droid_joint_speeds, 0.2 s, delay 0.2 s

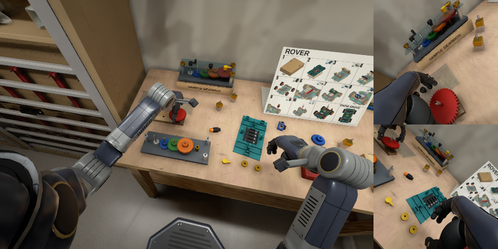R joints -24 3 38 125 16 -94 -24, 399 -219 144, 0 0 -100, 97 26 0, 36, tips 15 21 124, 24 72 126, 6 72 125, -10 40 66, -21 39 59. L joints 33 35 -58 83 13 -68 28, 582 161 74, 0 0 -100, -100 0 0, 90, tips 15 6 124, 24 -99 125, 7 -99 125, -10 -40 66, -21 -40 59. Torso joints 654. Base. Head 12 55. Camera 104 15 685, 56 12 -82, 21 -98 0

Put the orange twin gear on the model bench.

[0.00, 0.00, 0.00, 0.00, 0.00, 0.00, 0.00, 0.63, 0.000, 0.000, 0.000, 0.000, 0.000, 0.000, 0.000, 0.000, 0.000, 0.000, 0.000, 0.000, 0.000, 0.000, 0.000, 0.18, 0.15, -0.05, 0.22, 0.24, -0.20, -0.13, 0.06, 0.000, 0.000, 0.000, 0.000, 0.000, 0.000, 0.000, 0.000, 0.000, 0.000, 0.000, 0.000, 0.000, 0.000, 0.000, 0.000, 0.000, 0.000, 0.00, 0.00, 0.00]
